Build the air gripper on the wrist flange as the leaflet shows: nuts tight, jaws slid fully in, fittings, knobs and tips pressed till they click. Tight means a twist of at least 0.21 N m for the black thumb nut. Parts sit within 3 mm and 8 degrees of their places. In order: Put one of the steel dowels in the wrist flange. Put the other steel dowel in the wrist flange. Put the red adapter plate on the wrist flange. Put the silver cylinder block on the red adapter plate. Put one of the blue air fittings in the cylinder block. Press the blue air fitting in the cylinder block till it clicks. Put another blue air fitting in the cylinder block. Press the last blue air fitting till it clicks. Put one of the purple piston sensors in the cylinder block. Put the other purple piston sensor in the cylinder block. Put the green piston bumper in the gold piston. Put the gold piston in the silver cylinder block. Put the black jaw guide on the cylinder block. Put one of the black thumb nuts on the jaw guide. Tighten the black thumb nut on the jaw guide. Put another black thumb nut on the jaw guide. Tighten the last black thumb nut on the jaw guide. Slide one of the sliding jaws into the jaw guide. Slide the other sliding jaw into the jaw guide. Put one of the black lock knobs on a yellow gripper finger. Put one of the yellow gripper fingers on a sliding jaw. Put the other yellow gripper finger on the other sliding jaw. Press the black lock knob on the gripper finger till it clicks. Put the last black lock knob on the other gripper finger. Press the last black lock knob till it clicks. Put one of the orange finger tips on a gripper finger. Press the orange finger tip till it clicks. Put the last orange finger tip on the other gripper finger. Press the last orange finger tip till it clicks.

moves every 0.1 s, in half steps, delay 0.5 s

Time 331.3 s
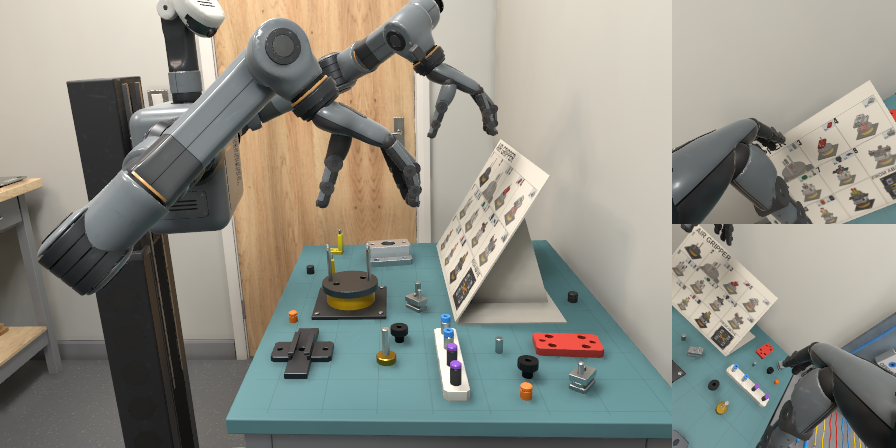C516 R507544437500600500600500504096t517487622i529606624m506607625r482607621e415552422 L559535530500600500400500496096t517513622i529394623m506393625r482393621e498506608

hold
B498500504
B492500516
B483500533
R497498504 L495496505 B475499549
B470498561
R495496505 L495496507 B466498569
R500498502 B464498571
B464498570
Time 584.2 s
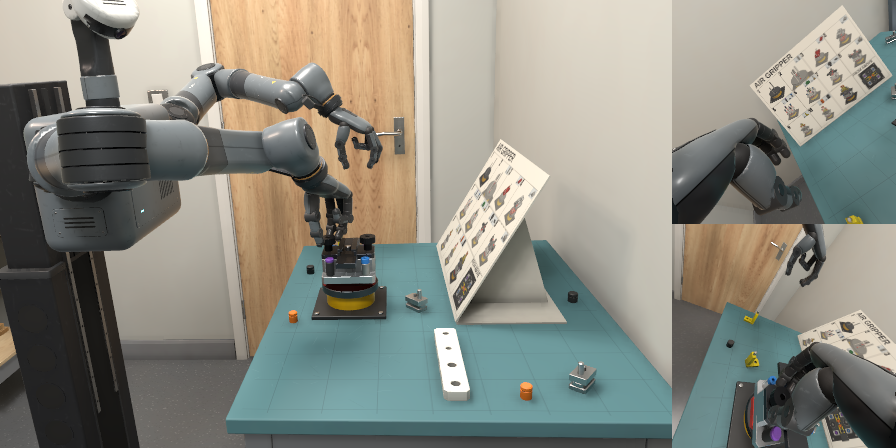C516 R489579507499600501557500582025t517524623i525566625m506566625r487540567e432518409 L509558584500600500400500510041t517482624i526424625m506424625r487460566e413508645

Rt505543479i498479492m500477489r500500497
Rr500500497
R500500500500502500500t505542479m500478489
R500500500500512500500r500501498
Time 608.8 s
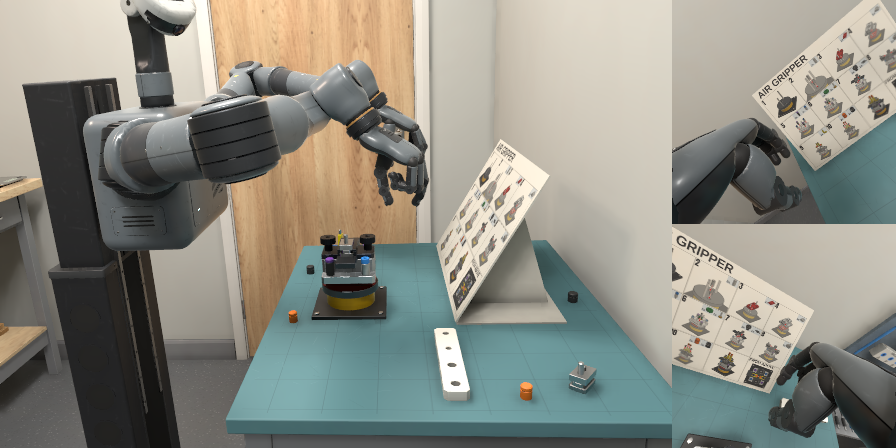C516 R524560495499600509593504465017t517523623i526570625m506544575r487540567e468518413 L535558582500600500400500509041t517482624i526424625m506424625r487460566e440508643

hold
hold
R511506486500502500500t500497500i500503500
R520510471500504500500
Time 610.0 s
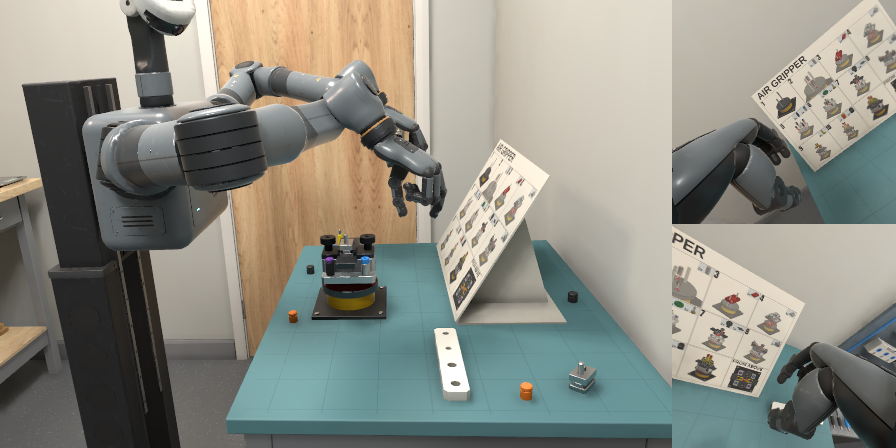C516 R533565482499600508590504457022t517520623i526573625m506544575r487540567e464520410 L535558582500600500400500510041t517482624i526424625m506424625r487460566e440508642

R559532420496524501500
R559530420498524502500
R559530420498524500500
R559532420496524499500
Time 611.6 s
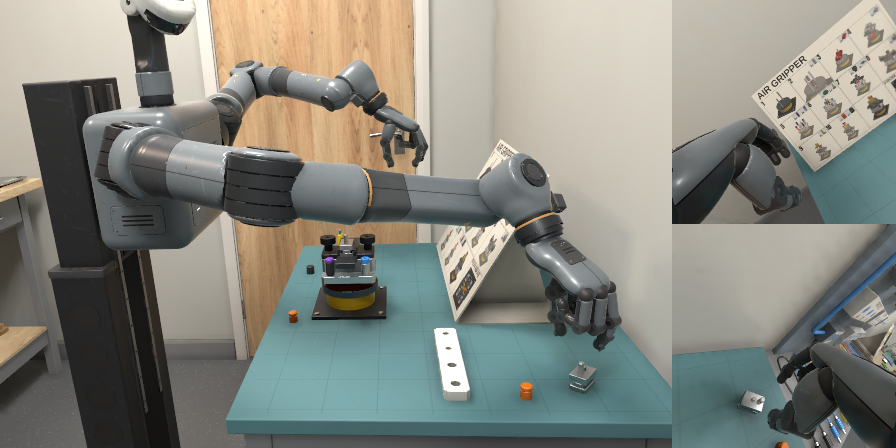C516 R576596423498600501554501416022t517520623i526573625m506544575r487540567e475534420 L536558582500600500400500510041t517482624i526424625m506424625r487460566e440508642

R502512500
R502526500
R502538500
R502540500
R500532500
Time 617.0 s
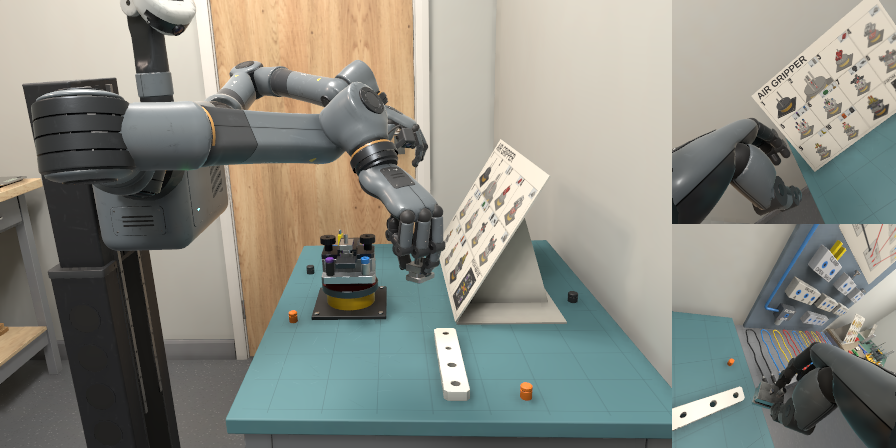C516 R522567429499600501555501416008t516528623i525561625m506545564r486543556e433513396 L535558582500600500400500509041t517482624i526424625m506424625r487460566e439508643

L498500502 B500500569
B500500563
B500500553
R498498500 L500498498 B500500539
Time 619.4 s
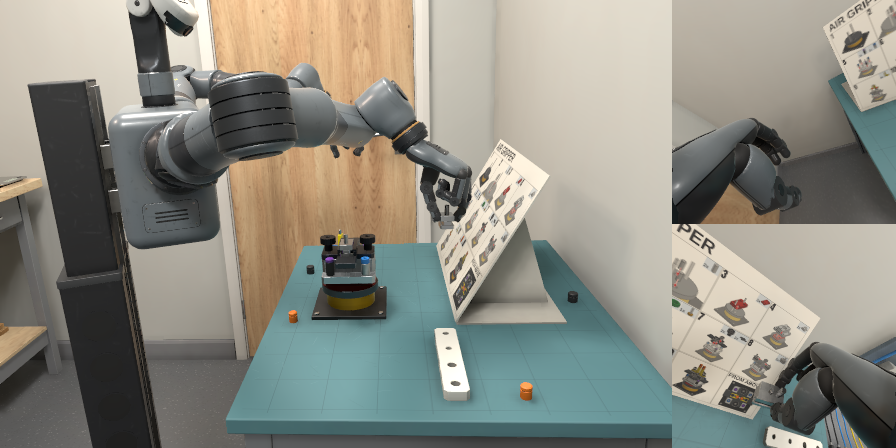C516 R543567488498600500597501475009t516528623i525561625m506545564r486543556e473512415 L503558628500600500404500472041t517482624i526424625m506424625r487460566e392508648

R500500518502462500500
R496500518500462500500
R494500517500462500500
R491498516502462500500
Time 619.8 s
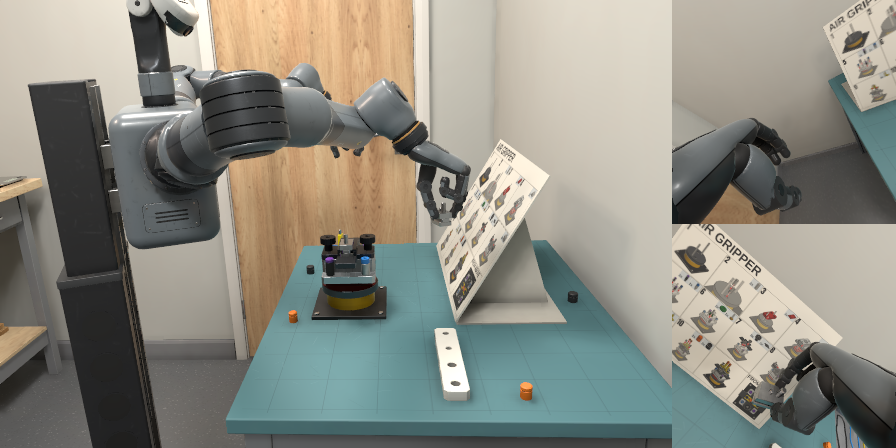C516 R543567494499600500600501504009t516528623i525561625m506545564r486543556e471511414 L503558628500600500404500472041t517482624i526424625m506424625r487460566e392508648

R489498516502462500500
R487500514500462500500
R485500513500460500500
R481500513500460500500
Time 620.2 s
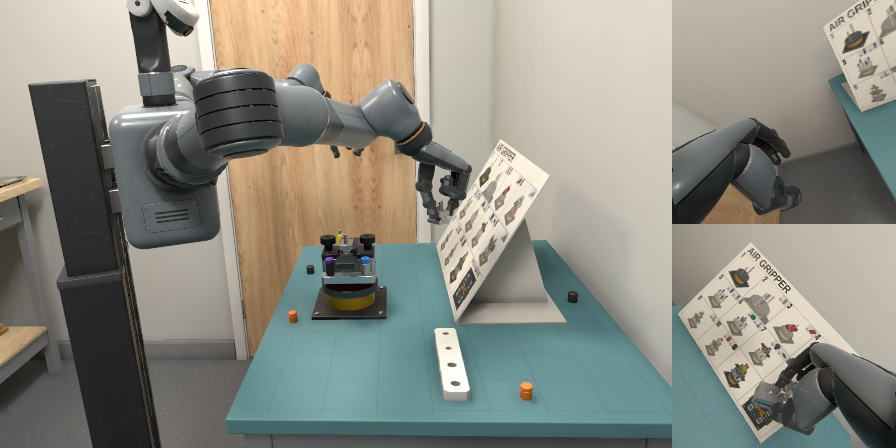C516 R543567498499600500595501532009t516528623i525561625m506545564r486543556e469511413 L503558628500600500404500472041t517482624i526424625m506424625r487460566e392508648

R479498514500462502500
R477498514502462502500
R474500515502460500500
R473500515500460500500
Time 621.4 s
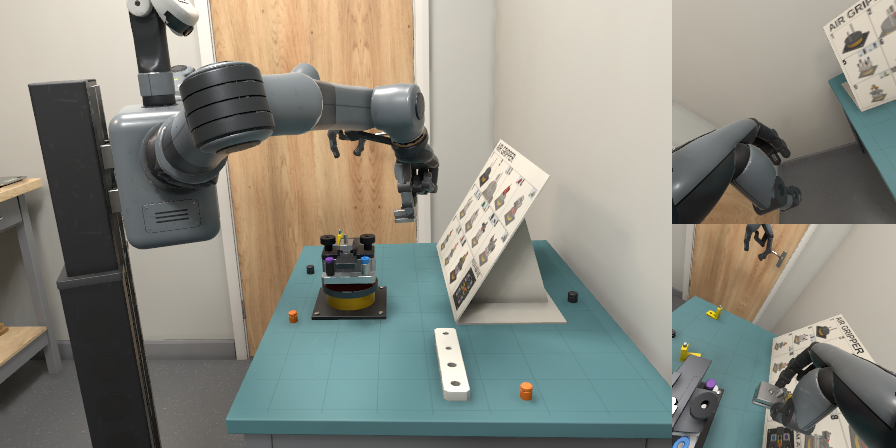C516 R529567507499600500537500593009t517528623i525561625m506545564r486543556e468509413 L503558628500600500404500472041t517482624i526424625m506424625r487460566e392508648

R469500514500462500500e518500510
R469500514500462502500e522498513
R471498514500462502500
R472500517500462500500
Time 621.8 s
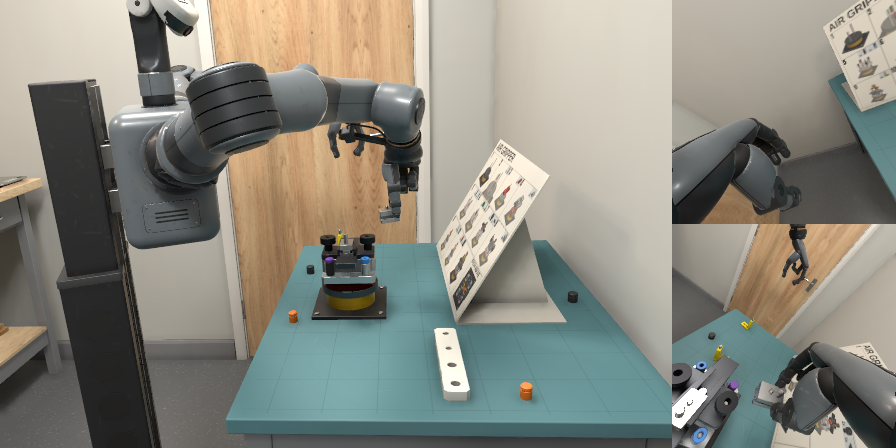C516 R522567510500600501509499600009t517528623i525561625m506545564r486543556e470509414 L503558628500600500404500472041t517482624i526424625m506424625r487460566e392508648

R473500515500462500500
R474500515500462500500
R476498516500462502500
R476498518500460502500
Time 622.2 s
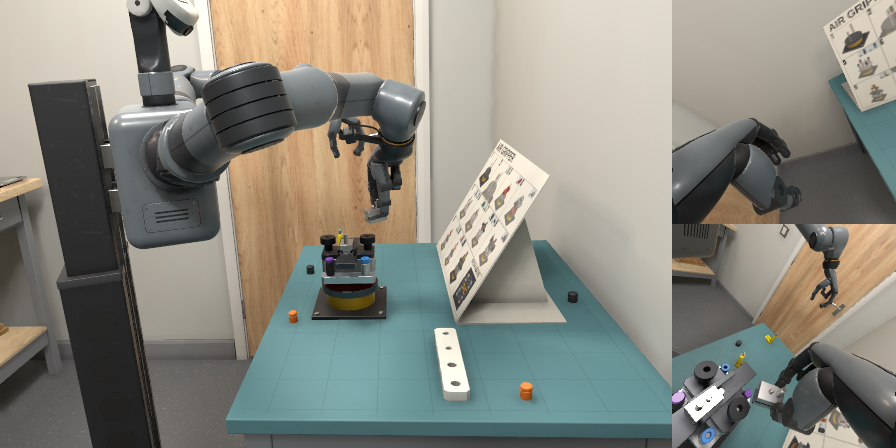C516 R516567513499600501481499598009t517528623i525561625m506545564r486543556e474510416 L503558628500600500404500472041t517482624i526424625m506424625r487460566e392508648

R478498518500462500500
R478500518500462500500
R478500520500462500500
R478500520500462500500
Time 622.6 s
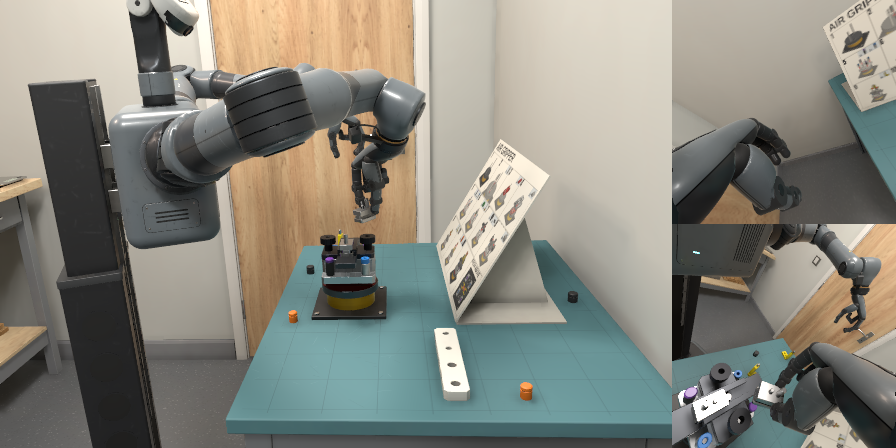C516 R510568516500600501454499589009t517528623i525561625m506545564r486543556e480512420 L503558628500600500404500472041t517482624i526424625m506424625r487460566e392508648

R478502520500462500500e534504535
R482510519500462500500e534510535
R487520514498462500500e532518533
R493532507500462500500e530524533
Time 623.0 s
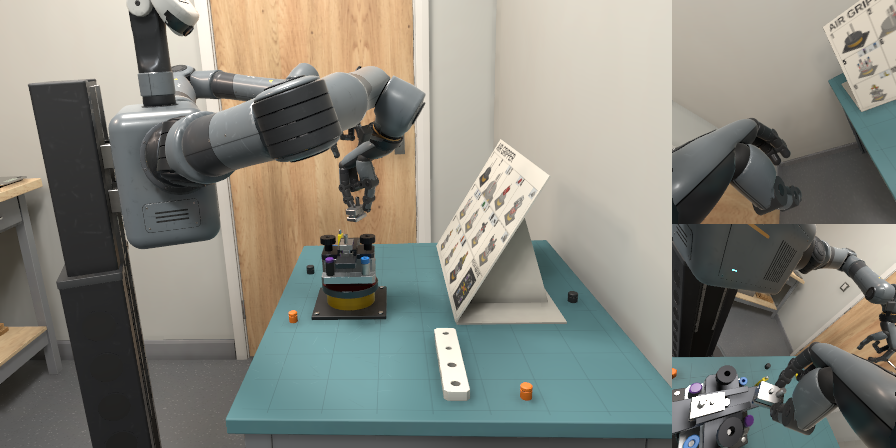C516 R505568520499600501431499572009t517528623i525561625m506545564r486543556e488515425 L503558628500600500404500472041t517482624i526424625m506424625r487460566e392508648

R498538502500464500500e525520529
R500526500500478500500
hold
hold
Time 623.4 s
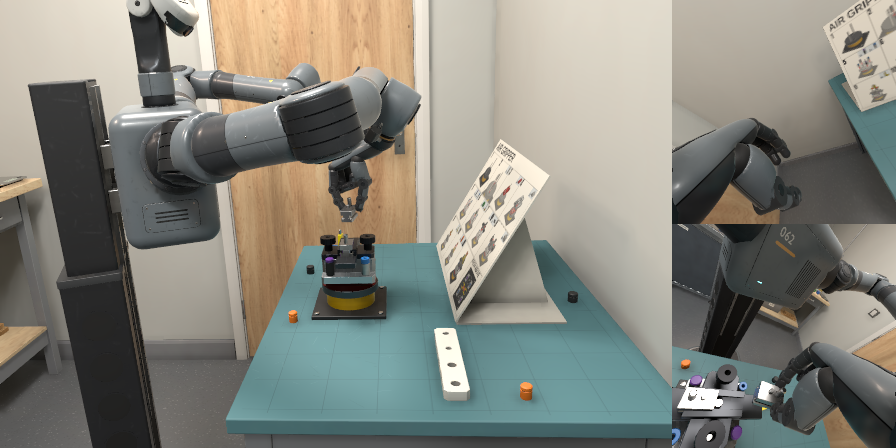C516 R501570524499600501413499549009t517528623i525561625m506545564r486543556e495517432 L503558628500600500404500472041t517482624i526424625m506424625r487460566e392508648

hold
hold
R500512500500498500500
R500524500
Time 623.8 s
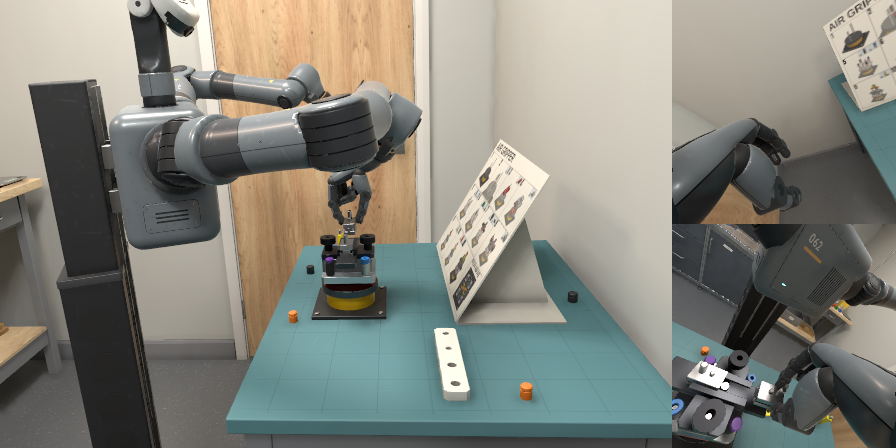C516 R501576524499600501406499534009t517528623i525561625m506545564r486543556e498520436 L503558628500600500404500472041t517482624i526424625m506424625r487460566e392508648

R500518500
hold
hold
hold
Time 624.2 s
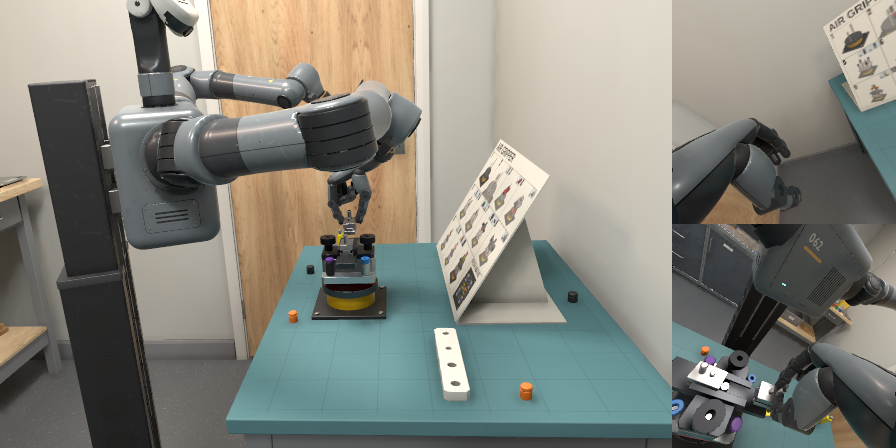C516 R501576524499600501406499534009t517528623i525561625m506545564r486543556e498521436 L503558628500600500404500472041t517482624i526424625m506424625r487460566e392508648

R500502500489502502500
R502504500482504507500
R502502502487502505500
R500500502
hold
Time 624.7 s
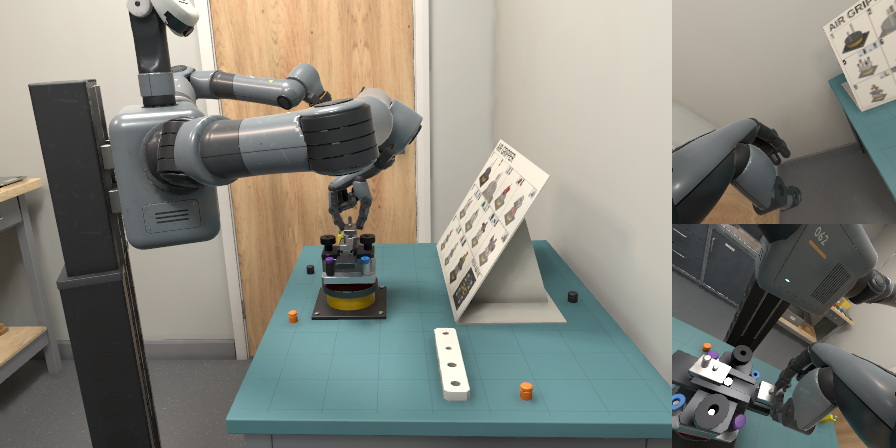C516 R501579524499600501406499533009t517528623i525561625m506545564r486543556e499522436 L503558628500600500404500472041t517482624i526424625m506424625r487460566e392508648

hold
hold
hold
hold
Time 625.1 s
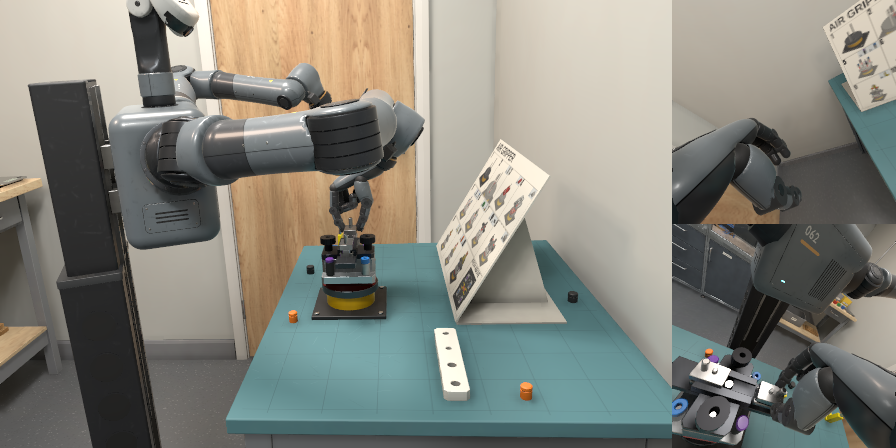C516 R501580524496600492406499535009t517528623i525561625m506545564r486543556e501522440 L503558628500600500404500472041t517482624i526424625m506424625r487460566e392508648

R502500498500502500500
R500502498
R500506498
R500506500
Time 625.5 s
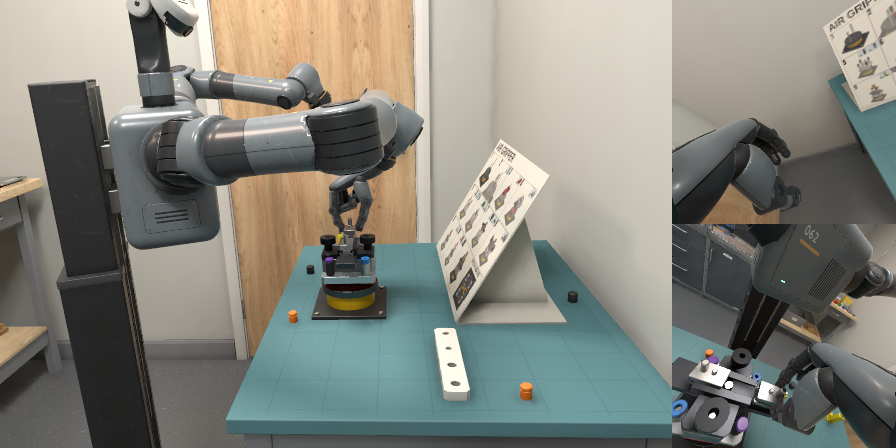C516 R501580524496600493406499535009t517528623i525561625m506545564r486543556e501522440 L503558628500600500404500472041t517482624i526424625m506424625r487460566e392508648

hold
R500498500
hold
hold
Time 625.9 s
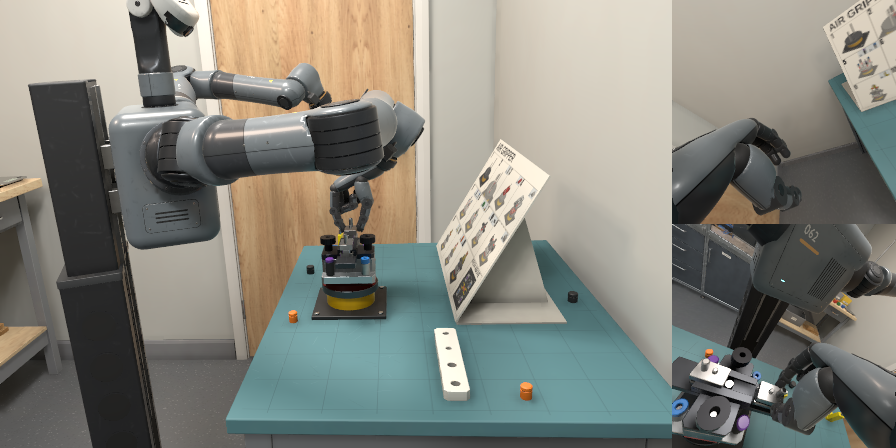C516 R501580524496600493407499536009t517528623i525561625m506545564r486543556e501523439 L503558628500600500404500472041t517482624i526424625m506424625r487460566e392508648

hold
hold
hold
hold
R498500498
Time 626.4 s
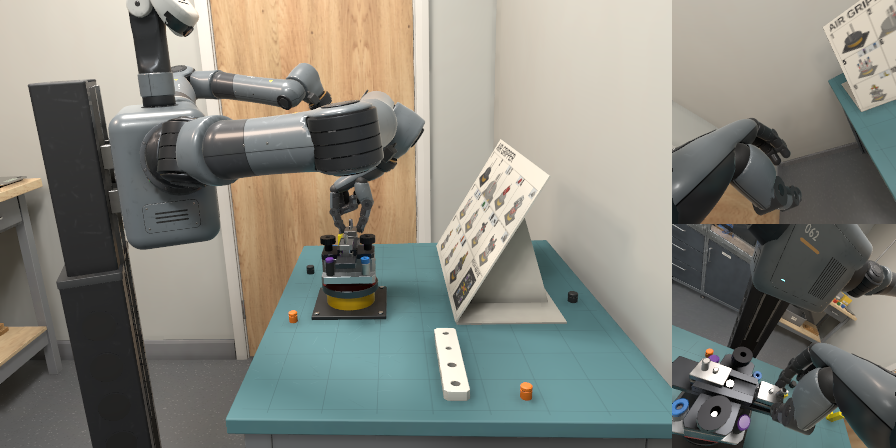C516 R501580524496600493407499536009t517528623i525561625m506545564r486543556e501523439 L503558628500600500404500472041t517482624i526424625m506424625r487460566e392508648

R499498494t504523493i498478491
R498498489
R498498489
R498500487
R499500485
R501500486
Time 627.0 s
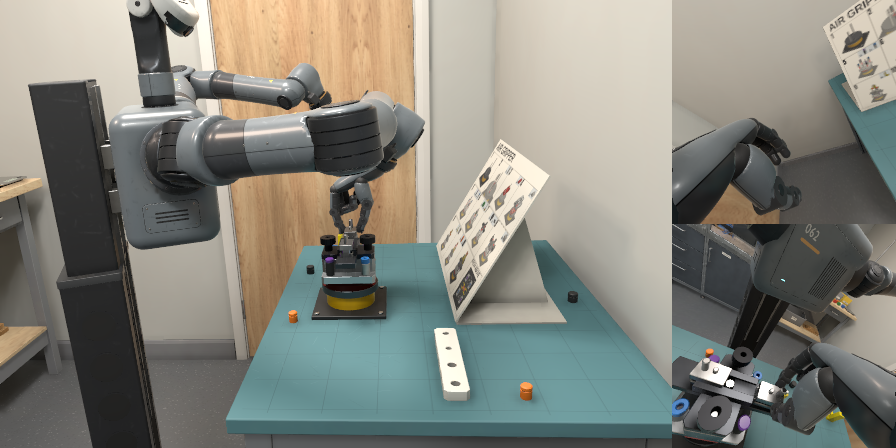C516 R501580523496600493407499536009t516528623i525561625m506545564r486543556e500523439 L503558628500600500404500472041t517482624i526424625m506424625r487460566e392508648

R500500488
R500498488
R498498487
R498500487
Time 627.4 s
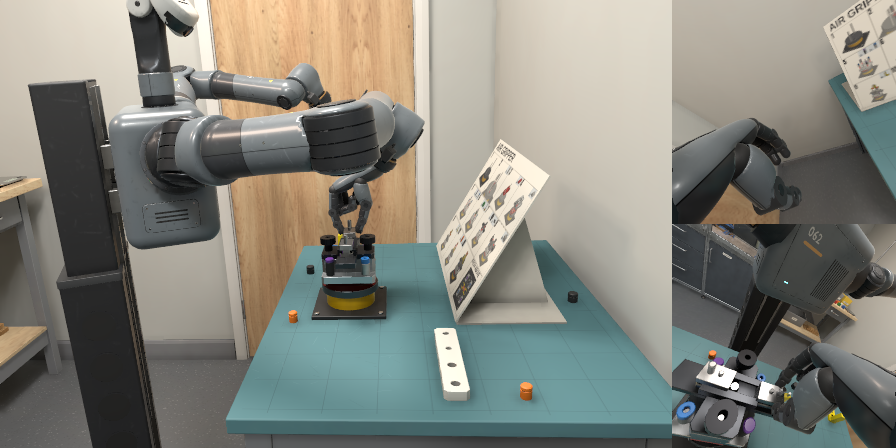C516 R501580521496600493407499536008t515529623i525562625m506545564r486543556e499522437 L503558628500600500404500472041t517482624i526424625m506424625r487460566e392508648

R500500488
R500498488
R498500489
R498500489
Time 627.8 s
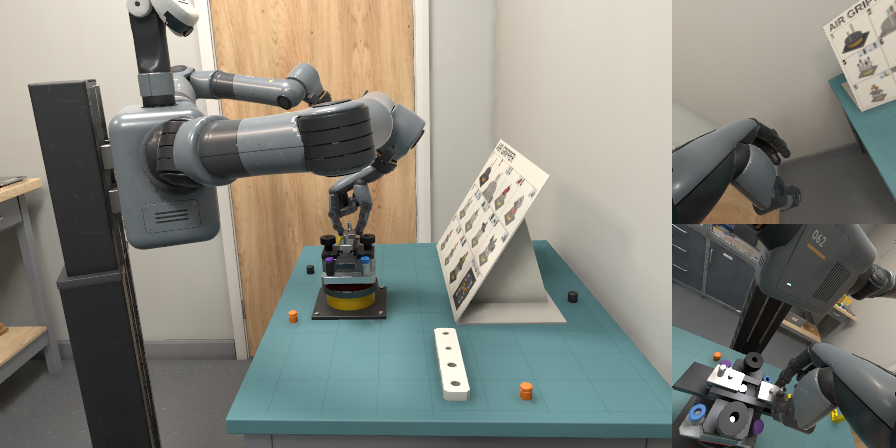C516 R500580518496600493407499536008t516529623i525562625m506545564r486543556e497522435 L503558628500600500404500472041t517482624i526424625m506424625r487460566e392508648

R498502487t503520493i498478490
R500502490
hold
R502500500i498477490
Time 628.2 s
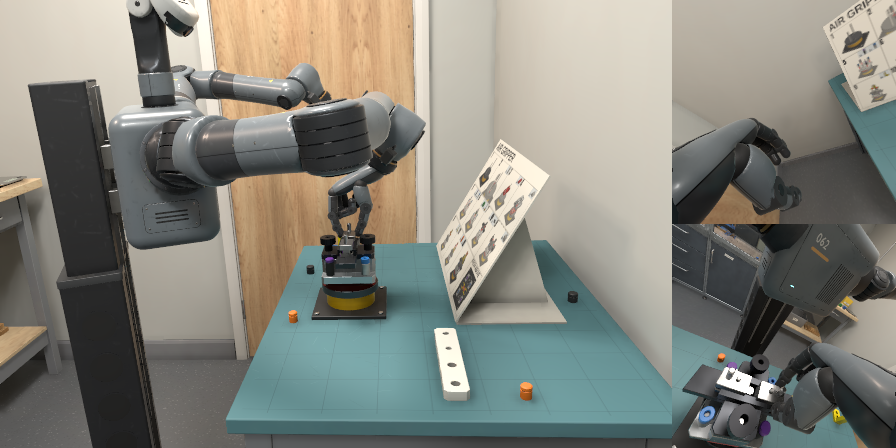C516 R500580516496600493407499536004t516532623i525559624m506545564r486543556e496521433 L503558628500600500404500472041t517482624i526424625m506424625r487460566e392508648

hold
hold
R500502498t506521493i498476489
hold
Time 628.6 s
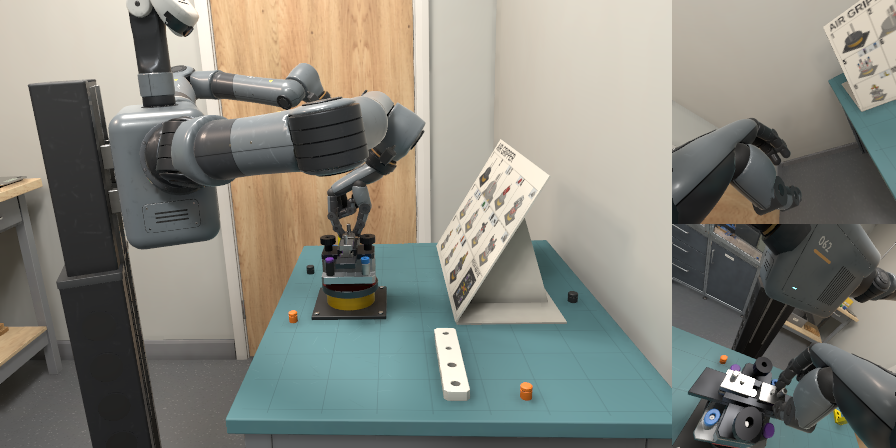C516 R500580515496600493407499536004t514532623i525559625m506545564r486543556e495521432 L503558628500600500404500472041t517482624i526424625m506424625r487460566e392508648

hold
hold
R500500498
hold
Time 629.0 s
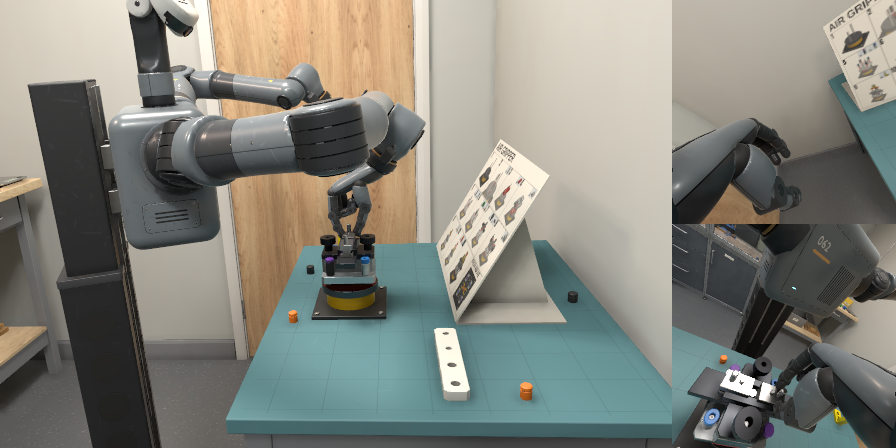C516 R500580515496600493407499536004t514532623i525559625m506545564r486543556e495521432 L503558628500600500404500472041t517482624i526424625m506424625r487460566e392508648

hold
hold
Rt505515496i499483493
Rt501504499i499496499
Rt501500500i500500499
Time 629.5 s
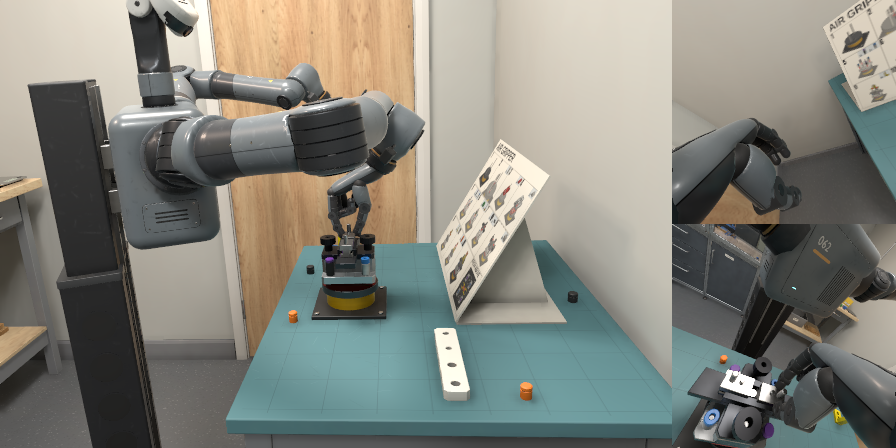C516 R500579515496600493407499536005t514531623i525559625m506545564r486543556e495521432 L503558628500600500404500472041t517482624i526424625m506424625r487460566e392508648

Rt500499500i500500499
R500502500t501499500i500500499
Rt501499500i500500499
Rt502495500i501506500m500499503r500499503
Rt503492500i501508500m500499507r500498506
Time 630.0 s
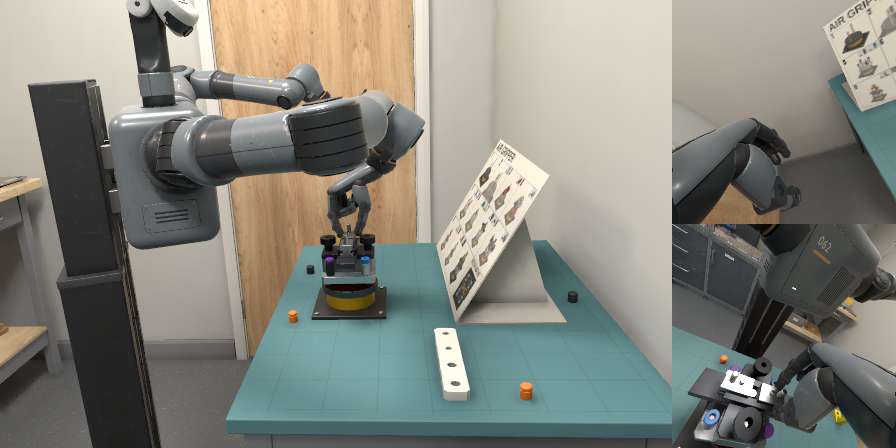C516 R500579515496600493407499536009t513529623i525563626m506545564r486543556e495521432 L503558628500600500404500472041t517482624i526424625m506424625r487460566e392508648

R500500500t503494500m500499507r500497506
Rt501499500i500502500m500500506r500498506
Rt501502500i500499500m500500505r500499505
hold
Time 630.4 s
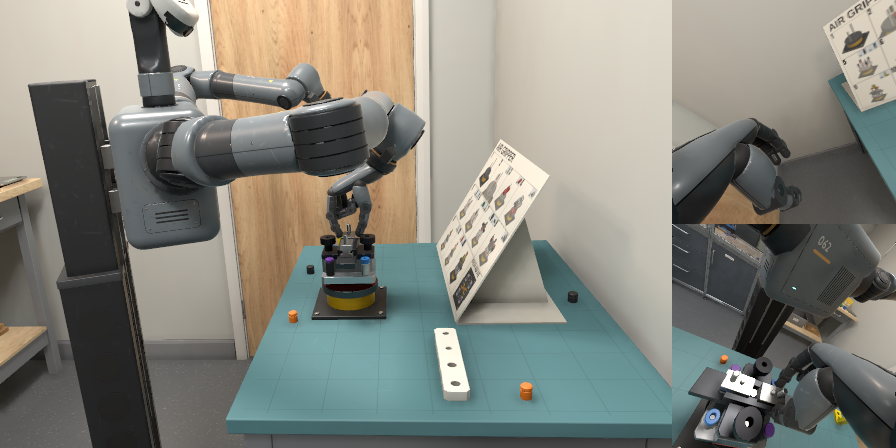C516 R500580515496600493407499536012t514526623i525565625m506545564r486543557e495521432 L503558628500600500404500472041t517482624i526424625m506424625r487460566e392508648

hold
R500484500i500499500r500500501
R500464498t500505499i499493498
R499442494t500501500i500498500
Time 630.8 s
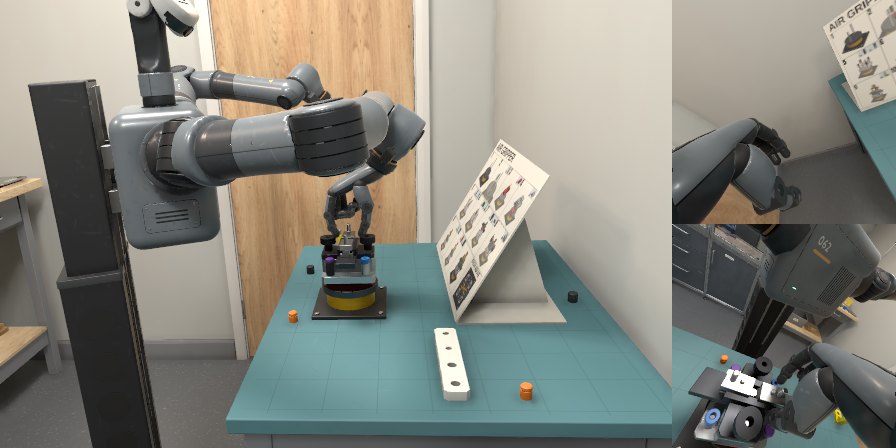C516 R500580515496600493407499536019t517522623i526571625m506544573r487540565e495521432 L503558628500600500404500472041t517482624i526424625m506424625r487460566e392508648

R495428483t500505499i499495499
R493426456t501511498i499490497m500500497r500500497
R492430429t500499501i500502501m500500501r500501500
R489438410m500500501r500500501
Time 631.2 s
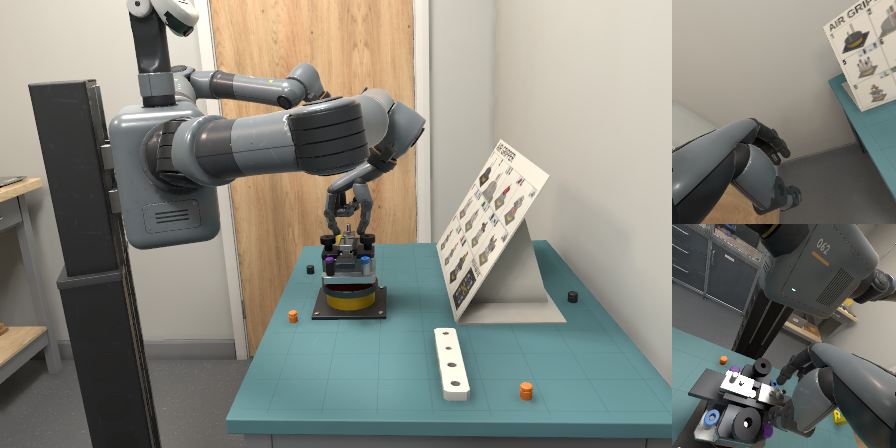C516 R500576515496600493407499536016t517524623i525568625m506544574r487540566e495520432 L503558628500600500404500472041t517482624i526424625m506424625r487460566e392508648

R489446404
R490454408i500503500
R490462418
R494488438
